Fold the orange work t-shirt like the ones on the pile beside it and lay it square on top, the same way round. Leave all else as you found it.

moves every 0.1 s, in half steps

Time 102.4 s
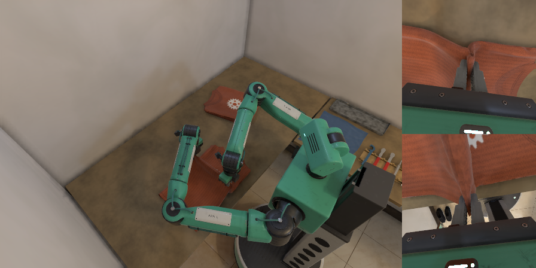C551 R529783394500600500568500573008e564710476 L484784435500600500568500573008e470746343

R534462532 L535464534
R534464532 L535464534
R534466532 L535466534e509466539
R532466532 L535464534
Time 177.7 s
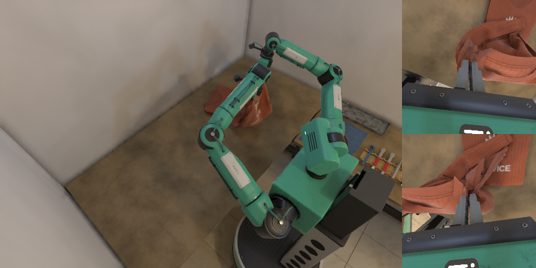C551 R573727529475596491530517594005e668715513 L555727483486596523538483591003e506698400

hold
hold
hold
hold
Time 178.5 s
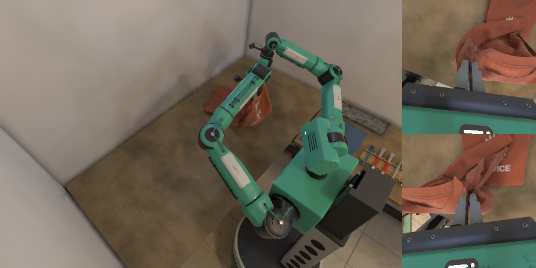C551 R573727529475596491530517594005e668715513 L555727483486596523538483591003e506698400

hold
hold
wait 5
R496494485501502502500 L492494486501502502500
R490492472501504502500 L484492475
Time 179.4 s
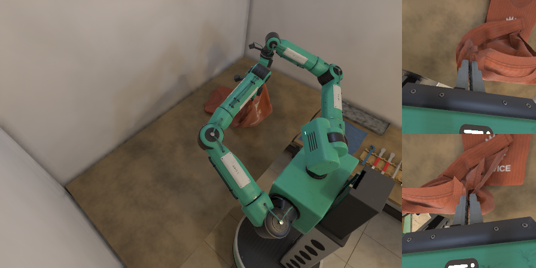C551 R572727529474596491531517594005e668715513 L554727482486596523538484591003e505698399

R487488462503504503500 L480488466502504501500
R486486458503504503500 L477488463503506503500
R485486456501506504500 L476488461501506504500
R485488454502506506500 L476488461501506504500
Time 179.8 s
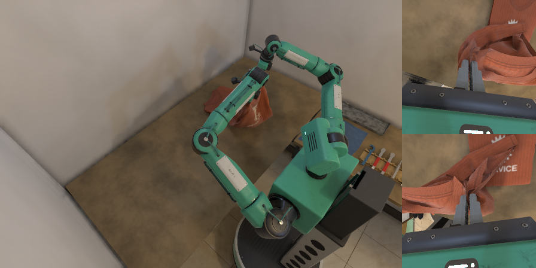C551 R569725520472596494534516593005e667714513 L549725475485595526542483589003e499697393

R482488451502506506500 L473486458502506506500
R480486447502508506500 L470486455504506505500e468492463
R479484444502508506500 L469486451504508505500
R479484442504508505500 L468486449502508506500
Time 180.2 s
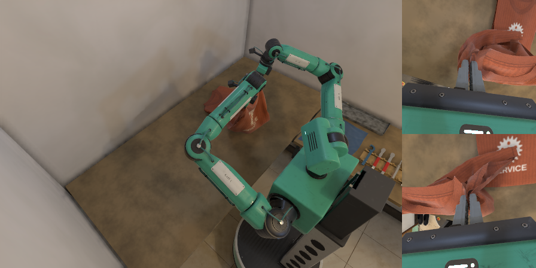C551 R565722510467594497538516591005e667712513 L543722466482594529548483586003e492696385

R478488440504508505500 L468488449502508506500
R478490440502508508500e489484497 L468488449502508506500
R480490439502508508500 L467490445504508505500e467494445
R480490437502508506500 L469490442504508505500e472476431
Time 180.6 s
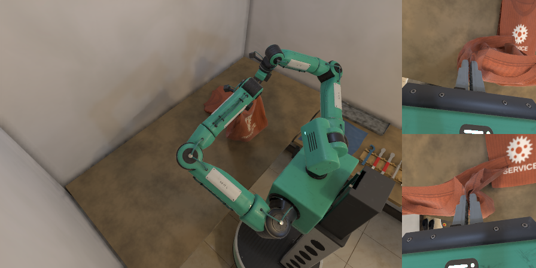C551 R561721497463593502543516589005e664708512 L536720455480593532554483583003e485695374

R479492435504508505500 L467492443502508506500e472482433
R479494435504510507500 L465494446502510506500e470500440
R480496437504510507500 L465498446504510505500
R480498437504508507500 L465496444504508507500
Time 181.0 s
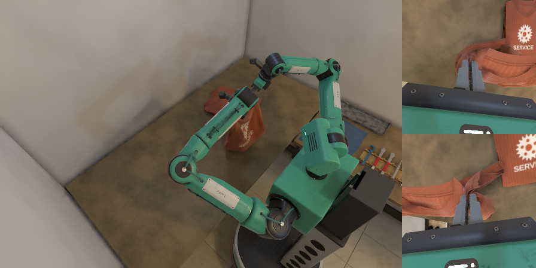C551 R556720484459591507548515586005e659704511 L529719444478591535560484578003e478694360

R480498437504506507500 L467496443504508507500
R480496437504508505500 L469498444504508507500
R483496440504508505500 L470500448506508507500
R483498442504508505500e468470489 L471498450506508505500
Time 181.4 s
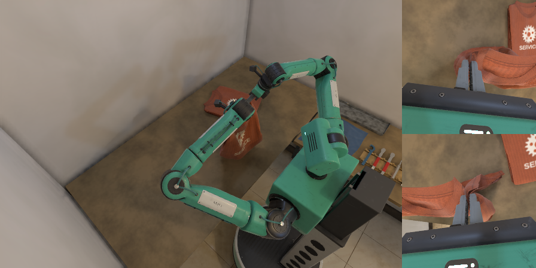C551 R552720471455589512553515584005e652699510 L522719432476588540565484574003e473697347

R484500444504506507500e466468485 L473498450504506505500
R484500444506506507500 L475498451504506505500
R487500450504506505500 L476498455504508505500
R487500454504506505500 L477500457504506505500e489518447
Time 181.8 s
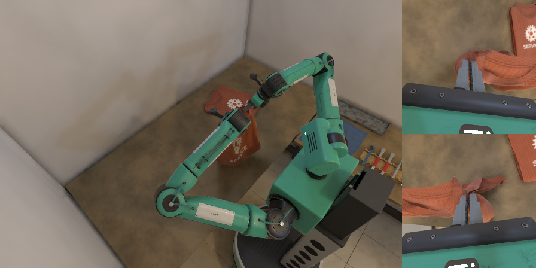C551 R549720459452586518556514582005e645692507 L516719422475586544570484570003e469702335

R487500456504506505500 L478500461504506505500e491516446
R490500457503506503500 L481500464504506505500e492518450
R491500463503504503500 L484500467503504503500e494518458
R494500471503504503500 L488500472501504504500
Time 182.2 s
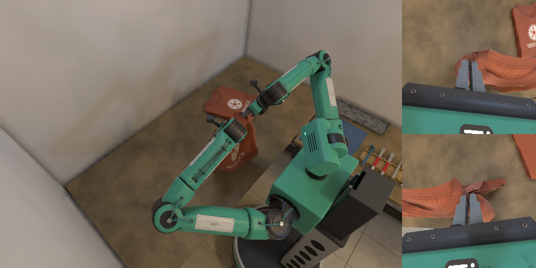C551 R546720451450584522559514580005e639687503 L511720414473584548573485567003e468705324

R497500484 L494500485
hold
R504498499
hold
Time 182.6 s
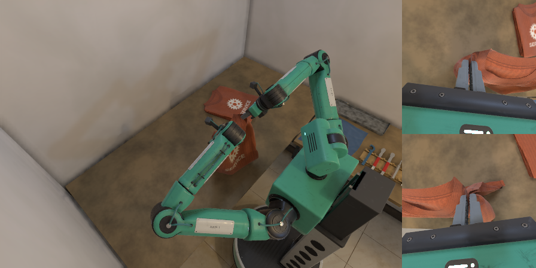C551 R545721449450584523560514579005e637685502 L510720412473584548574486566003e467706321

hold
hold
hold
R504498501 L504498499
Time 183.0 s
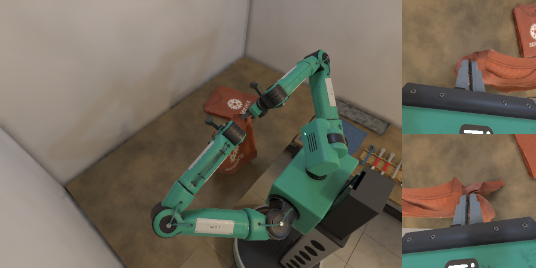C551 R545721448450584523560514579005e637685502 L510720412473584548574486566003e467706321

hold
hold
hold
hold
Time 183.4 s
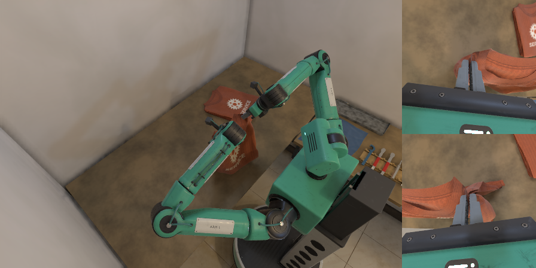C551 R545721449450584523560514579005e637685502 L510720412473584548574486566003e467706321

hold
hold
hold
hold
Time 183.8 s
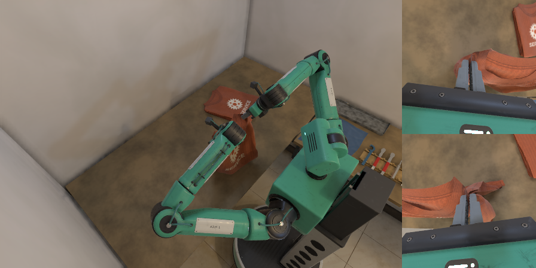C551 R545721449450584523560514579005e637685502 L510720412473584548574486566003e467706321

hold
hold
hold
hold
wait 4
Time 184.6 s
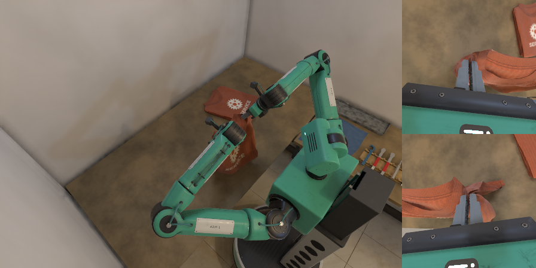C551 R545721449450584523560514579005e637685502 L510720412473584548574486566003e467706321

R495508504501500502500 L495508504502500501500
R488518510503500503500 L488518510505500503500
R483524513506500505500 L483526513506500505500
R481528514506500507500 L481528514506500507500
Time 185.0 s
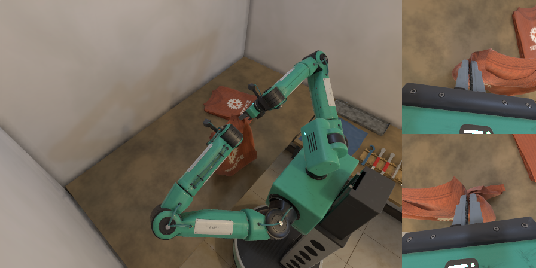C551 R542725451448582525559513580005e636687503 L507725415471581550574486566003e466709321

R480530516504500507500 L480530516506502507500
R476530519504500507500 L480532518506502507500
R475532520506502507500 L478536519506500507500
R475534520509502508500 L475538520506500507500
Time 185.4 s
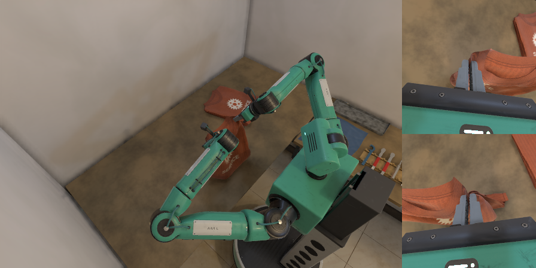C551 R536732455444578528559513580005e633691505 L502732419467578554575487565003e465714320

R473538522509500508500e488518508 L473538520506500507500
R472538525507500508500 L473538522507500508500
R470540525506500505500 L472540527506500507500
R470542525503500503500 L472544527503498503500e495526504
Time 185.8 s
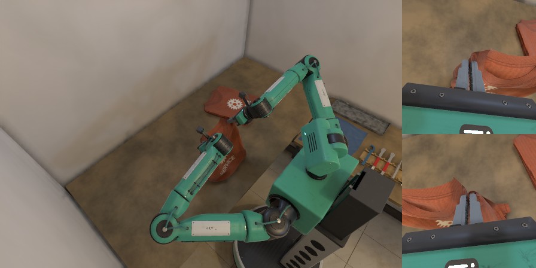C551 R529741461441574532558512581005e630695507 L495742425464574557575488564003e463721319

R470544527502502501500 L470546527501498502500e495522506
R473546529502502499500 L472544527499498502500
R471548529501502498500 L470546527
R470548532501502498500 L469548530498498501500
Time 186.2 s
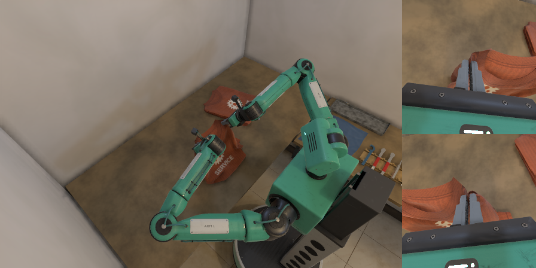C551 R522752467442574533559511580005e625702509 L488752431462574555575489566003e463726321

R469548530501502498500e476528505 L470548532498498501500
R469548530499502498500e478524502 L470548532498498501500
R470548532499504498500 L469548530498498501500
R468548532501502498500 L469548530496498501500
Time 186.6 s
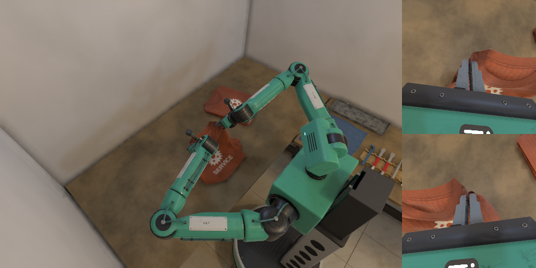C551 R515763474444576534561509579005e621707509 L481763438461576553573490567003e462731325

R468548532501502498500 L468548532
R468548532 L466548535498498501500
R470548532499502496500 L468548532496498499500
R470546532495502491500e469520494 L470546532493498496500
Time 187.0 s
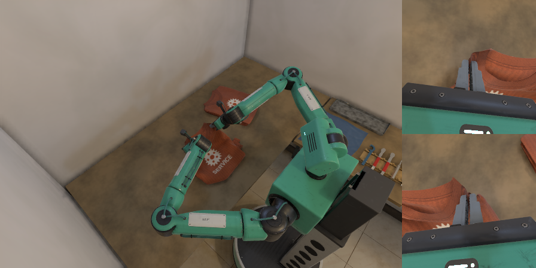C551 R507774481447578535562508578005e615714510 L473774445461578550572492569003e462736330

R467546530493502490500 L469546530490498495500
R467546528492502488500 L469546530488500493500
R471544529492502488500 L469544528487498491500
R471542529492502488500 L469542528489498491500
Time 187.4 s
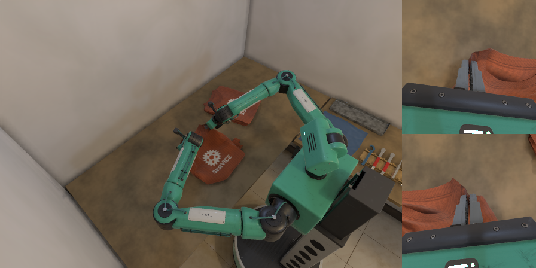C551 R500785488456584530564506577005e609719508 L466785452466584542571494570003e462740337

R471542529493502490500 L471540529490498493500
R470542527493502490500 L471540529490498493500e507506546
R471538529495502489500e463526486 L470538527490498493500e509508543
R472536527495502489500e458522483 L472534527490500493500
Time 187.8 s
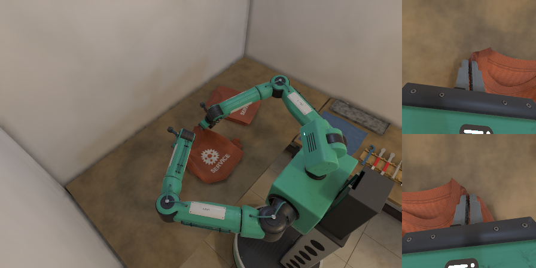C551 R493794494464589526565504575005e601725506 L459794458471589534570495571003e463742346

R474532524493502490500 L474534524490500493500
R476534524493502490500 L476532524490498495500
R476528524495502489500 L476530524490498495500
R478526523495502489500 L476528524490498495500
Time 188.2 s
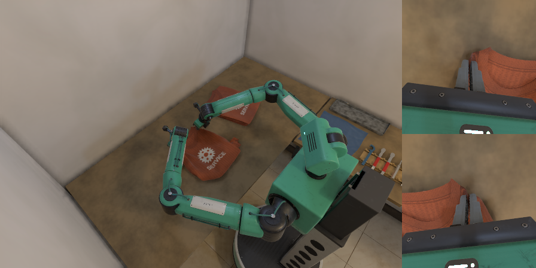C551 R487801500472594522567502574005e594730502 L453801464476593527569497572003e465745355

R479522521495502491500 L479524521490498495500
R481520520495500491500 L481518520490500495500
R483516520495500491500 L482516518490500495500
R484516515495502491500 L486514515491498496500
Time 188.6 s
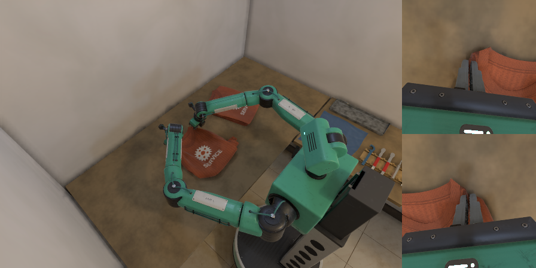C551 R482806504480596518567500574005e587735498 L448806468480596519568499573003e469747364

R492508509 L494508508
R499500502
L502496499500500500500
hold
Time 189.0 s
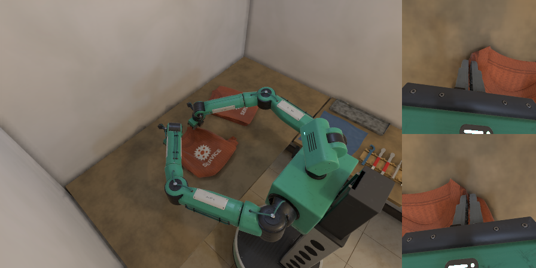C551 R481807505481597518568500574005e584736496 L448807469481597518568500573003e470747366

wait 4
R502498499 L501498498
hold
hold
R502498499
hold
R502498499500500500515
R502496499500500500512
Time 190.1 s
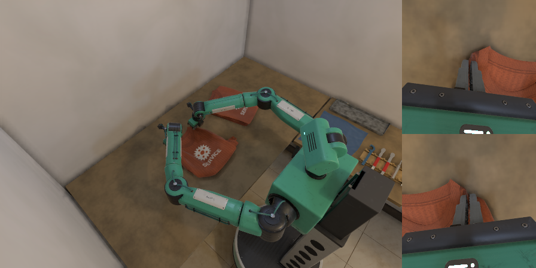C551 R481807505481597518568500574005e584736496 L447807469481597518568500573003e470747366

R502496499500500500526
R502494499
R506486498500500500529
R511472495
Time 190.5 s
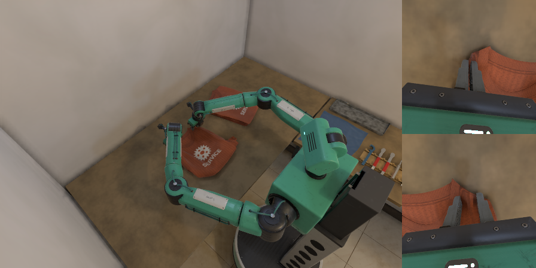C551 R481806505481597517567500574034e584736496 L447807469481597518568500573003e470747366

R513458494500500500504
R512448497
R509442502500500500507
R507440502
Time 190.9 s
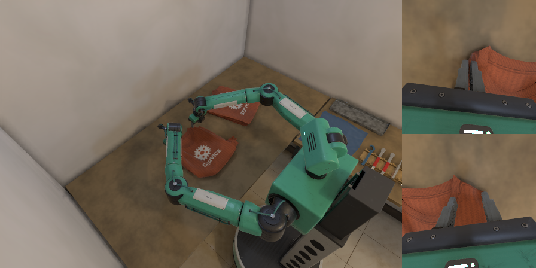C551 R483795505481597518567500574045e587730498 L447807469481597518568500573003e470747366

R505440503500500500506
R504440505
R504444505500500500504
R503452503
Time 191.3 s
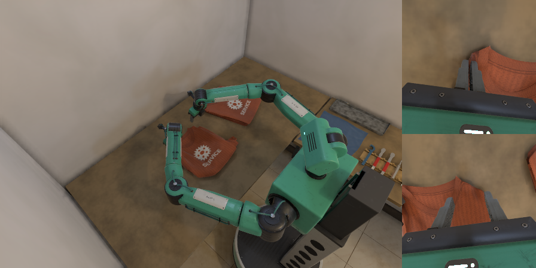C551 R484783506481597518567500574055e588724498 L447807469481597518568500573003e470747366

R502468501
R502484499
hold
hold
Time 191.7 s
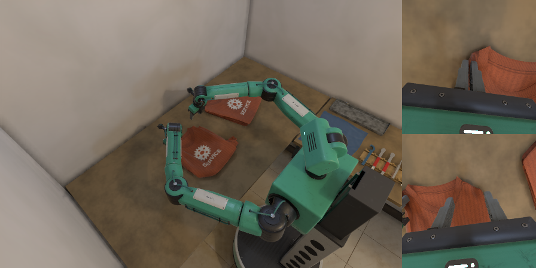C551 R484779506481597517567500574055e588722497 L447807469481597518568500573003e470747366

hold
R493510496500500500503
R482522495500500500496
R476530495
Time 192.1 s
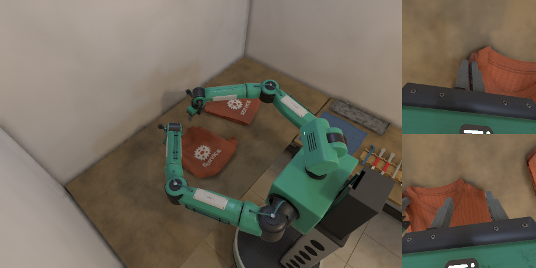C551 R481782506481597517567500574051e586724496 L447807469481597518568500573003e470747366

R474534495500500500490
R473538493
R475542493502500501497
R480546495
